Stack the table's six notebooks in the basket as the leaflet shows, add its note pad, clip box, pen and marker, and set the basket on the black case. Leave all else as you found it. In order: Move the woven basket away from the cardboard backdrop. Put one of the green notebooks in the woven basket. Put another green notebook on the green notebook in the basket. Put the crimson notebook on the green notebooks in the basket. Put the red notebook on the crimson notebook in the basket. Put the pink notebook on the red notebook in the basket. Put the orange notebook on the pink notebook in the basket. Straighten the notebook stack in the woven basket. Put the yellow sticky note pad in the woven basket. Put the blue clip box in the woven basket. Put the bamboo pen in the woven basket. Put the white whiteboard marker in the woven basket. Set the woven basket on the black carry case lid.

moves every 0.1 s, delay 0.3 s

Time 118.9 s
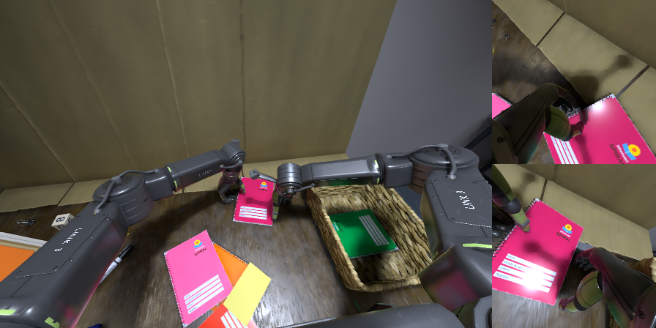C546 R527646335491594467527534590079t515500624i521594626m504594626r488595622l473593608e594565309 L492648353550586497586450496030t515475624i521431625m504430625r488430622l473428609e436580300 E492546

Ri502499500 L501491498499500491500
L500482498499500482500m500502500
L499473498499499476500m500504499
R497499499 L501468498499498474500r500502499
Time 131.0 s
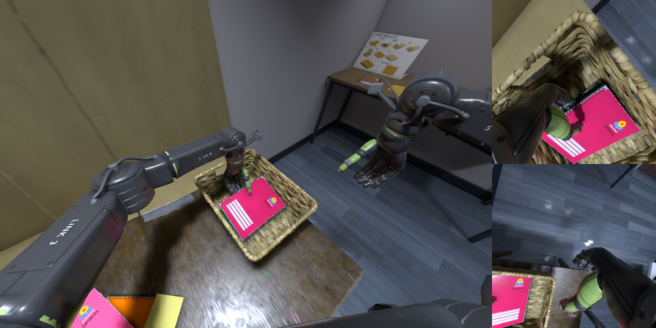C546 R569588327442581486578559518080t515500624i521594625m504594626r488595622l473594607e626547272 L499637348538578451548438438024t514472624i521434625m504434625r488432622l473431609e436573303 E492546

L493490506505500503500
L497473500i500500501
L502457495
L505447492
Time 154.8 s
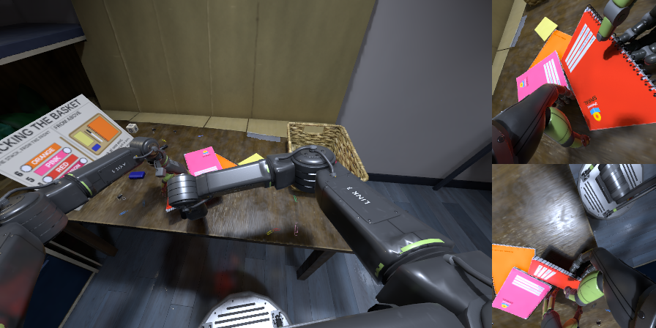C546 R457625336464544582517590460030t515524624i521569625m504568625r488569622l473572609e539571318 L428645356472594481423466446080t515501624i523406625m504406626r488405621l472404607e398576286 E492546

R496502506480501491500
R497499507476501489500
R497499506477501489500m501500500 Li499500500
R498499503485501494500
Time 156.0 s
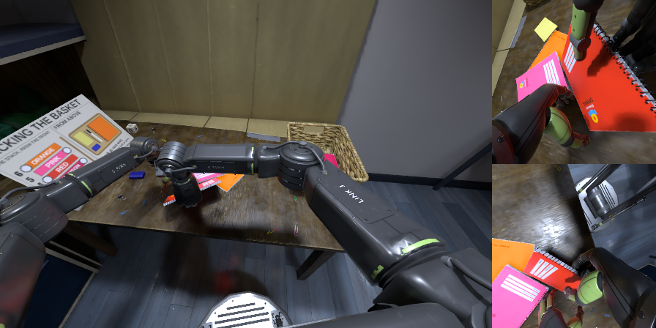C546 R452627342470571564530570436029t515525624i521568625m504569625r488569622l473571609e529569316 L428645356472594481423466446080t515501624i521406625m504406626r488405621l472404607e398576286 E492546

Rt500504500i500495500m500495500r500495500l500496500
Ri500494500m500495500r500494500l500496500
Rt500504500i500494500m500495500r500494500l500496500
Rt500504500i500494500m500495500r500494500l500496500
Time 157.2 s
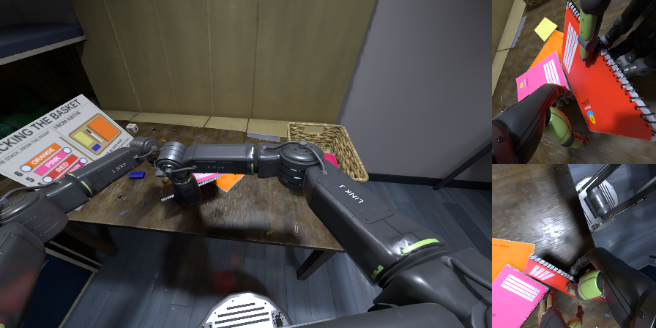C546 R452627342470571564530570436004t515534624i521552625m504554625r487554622l472553610e529569316 L428645356472594481423466446080t515501624i521406625m504406626r488405621l472404607e398576286 E492546

R505485500i500483493 L497484506
R511471501501501500500t505530486i503482492l501498499 L493470510500501500500
R527465506502502500500t504528487i503479491r500499500 L484458500499507501500i500501500
R544466511502503500500t502527488i502477490m501493497 L474453482498514503500
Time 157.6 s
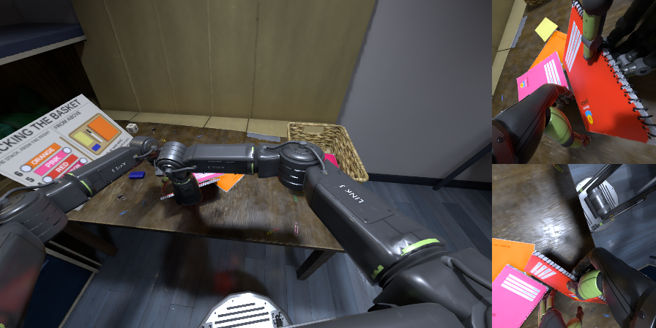C546 R454623342470571564530571436001t516538624i516555626m503554625r488552620l473550609e530568316 L427641358472594481423466446080t515501624i521405625m504406626r488405621l472404607e398575286 E492546

R555468516503503500500t500527487i499479490 L469456464498520505500
R559469517504503500500 L469461453497523506500
R559472517504504499500 L470463448497524507500
R560473517503504499500 L474461447498525507500
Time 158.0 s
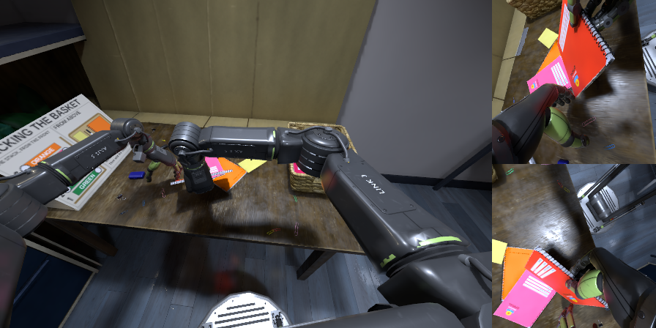C546 R469611346472569567528572437001t518537624i521554626m504553625r488553621l473551608e545561320 L417625352465592485416462462080t515501624i521406625m504406626r488405621l472404607e390566281 E492546

R560473517503503499500 L482460446498526507500
R561472518503503499500 L490459444498527507500
R561472518504504499500t499528487r500498499l500501500 L499459443499528508500
R562474518504504499500 L503460444500527508500
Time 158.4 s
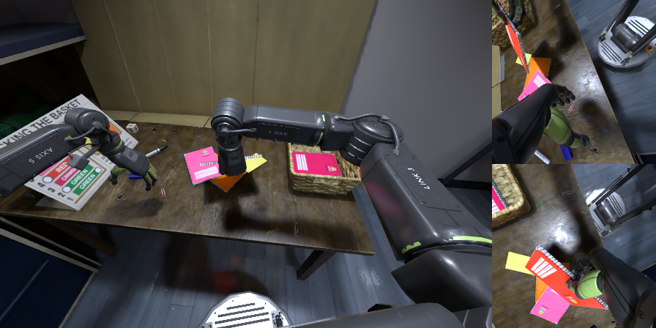C546 R495599354476566572526575440001t517538624i519554626m504553625r488552621l473550608e568555320 L406608330452588499412452495080t515501624i521406625m504406626r488405621l472404607e377559266 E492546

R562479518504504499500 L505465452501523506500
R561486518504504499500 L505473463500517505500
R561494519505504499500 L503485479500510503500
R561500520505505498500
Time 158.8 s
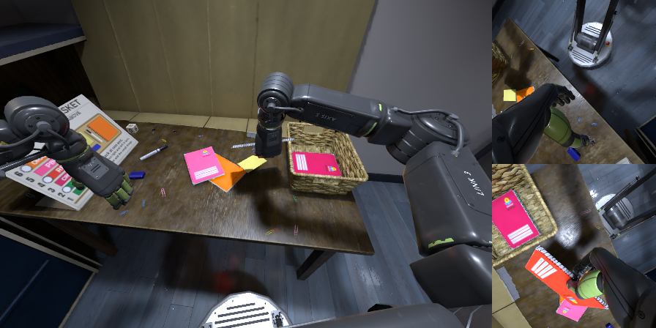C546 R521589363481562576524578442001t516538624i519554626m504553625r488552621l473551608e588551314 L405592309447582520422443527080t515501624i521406625m504406626r488405621l472404607e370553252 E492546

R561504519505505498500 L501499499499500500500
R561506519506505498500
R561507519506505498500
R559506518505505498500t498527487i501479490r500499500
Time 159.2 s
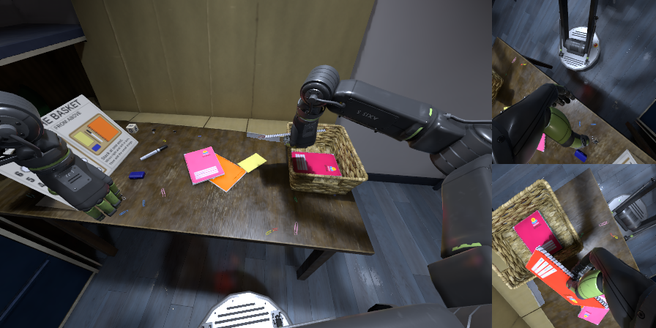C546 R550588373488556582521582447001t516538624i519554626m504553625r488552621l473551608e603552304 L406588304446581524426441533080t515501624i521406625m504406626r488405621l472404607e369552249 E492546

R550506516504504498500
R538505512504503498500
R520502506
hold
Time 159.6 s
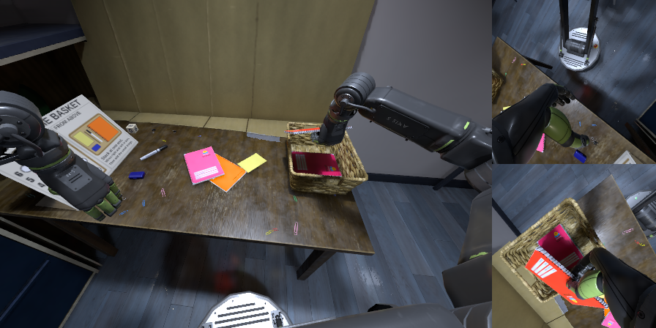C546 R573591381495551586521585451001t516537624i519554626m504553625r487553621l473551608e612554295 L406588304446581524426441533080t515501624i521406625m504406626r488405621l472404607e368552250 E492546

R499498499
hold
hold
hold
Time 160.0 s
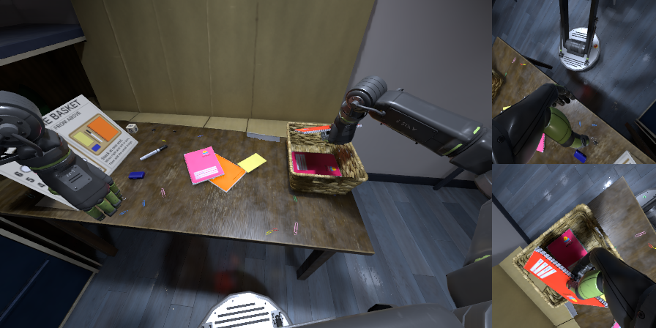C546 R577592383496550587521585452001t516537624i519554626m504553625r487553621l473551608e614555293 L406588304446581524426441533080t515501624i521406625m504406626r488405621l472404607e369552250 E492546

hold
R499498499
L499499499
hold
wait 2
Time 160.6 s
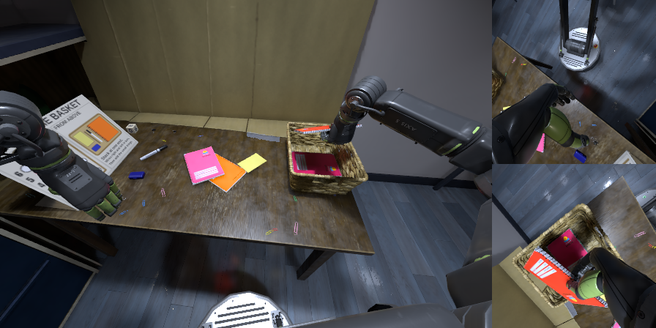C546 R577592383496550587521585452001t516537624i519554626m504553625r487553621l473551608e613555294 L406588304446581524426441533080t515501624i521406625m504406626r488405621l472404607e368552250 E492546

R501514497500506504500t497527487i500480491r500498499e501501499
R502531495499512507500
R502542495499512507500
R500547495500509506500
R499548496
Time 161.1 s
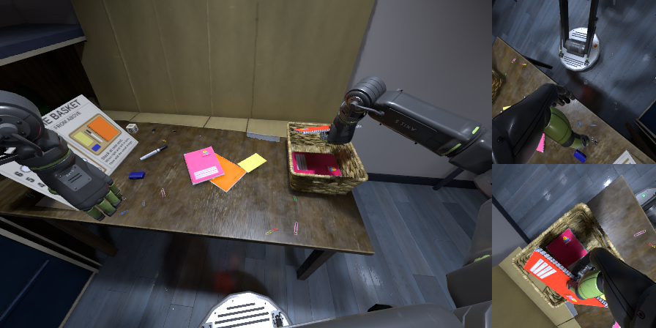C546 R577596382499550586515586450001t515537624i520554626m504553625r487553621l473551608e614556293 L406588304446581524426441533080t515501624i521406625m504406626r488405621l472404607e369552250 E492546

R500546498500502501500
R500537499
R500527498
R501513498
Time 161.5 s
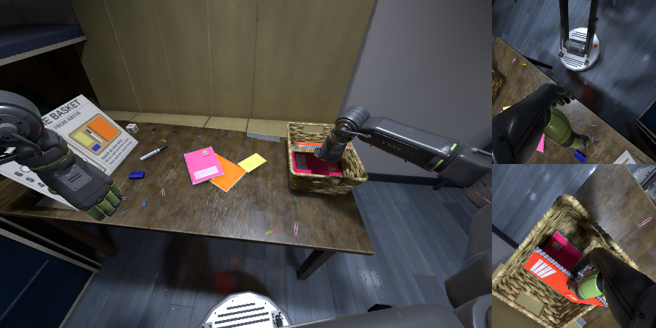C546 R577619381506551586503586449001t515537624i520554626m504553625r487553621l473552608e613563293 L406588304446581524426441533080t515501624i521406625m504406626r488405621l472404607e368552250 E492546

hold
hold
hold
R500499499t497521492i500485494m500495498
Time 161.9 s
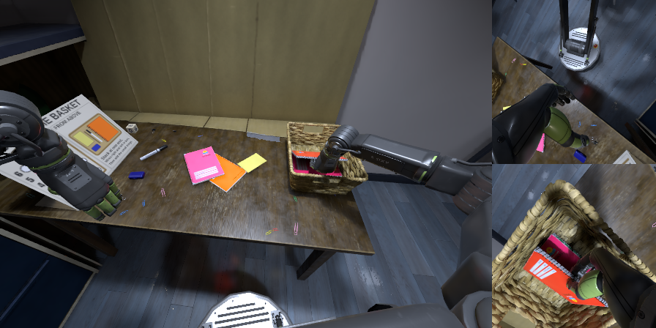C546 R578627381506551586503586449001t515537624i520554626m504553625r487553621l473552608e612566293 L406588304446581524426441533080t515501624i521406625m504406626r488405621l472404607e368552249 E492546

Rt499507498i500495498m500498499r500499500
Rt500499500i499501500m500501500r500501500l500501500
R499499500t500497500i498503500m500503500r500504500l500504500
Rt500496500i499505500m500505500l500506500
R500499499t500489500i500513500m500512500r500509500l499511501
